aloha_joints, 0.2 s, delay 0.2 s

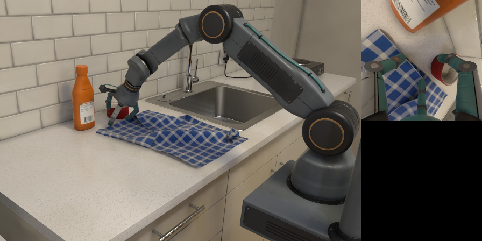R joints -5 51 76 -16 24 69, 795 48 947, 54 -2 -84, 39 -88 27, 76, tips 0 -46 146, 40 23 147, -39 23 147. Torso joints 536. Camera -139 882 1412, 56 -74 -36, -78 -62 5
[-0.086, 0.892, 1.326, -0.283, 0.414, 1.208, 0.53, 0.000, -0.046, 0.146, 0.040, 0.023, 0.147, -0.039, 0.023, 0.147, 0.536]

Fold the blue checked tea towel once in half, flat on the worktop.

[-0.082, 0.916, 1.320, -0.270, 0.393, 1.200, 0.53, 0.000, -0.046, 0.146, 0.040, 0.023, 0.147, -0.040, 0.023, 0.147, 0.536]
